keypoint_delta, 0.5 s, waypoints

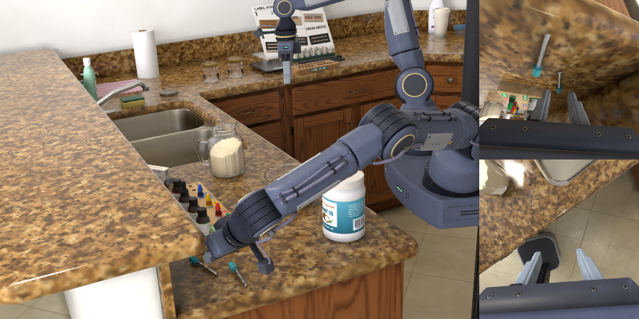R 118 492 1936, 0 100 0, 12 0 99, 58. L -101 673 1162, -44 70 57, -79 1 -61, 29. Base. Camera 732, -3 37 93, 100 7 0

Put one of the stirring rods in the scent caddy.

R500500500 L495513514496500495495500497 B500500500
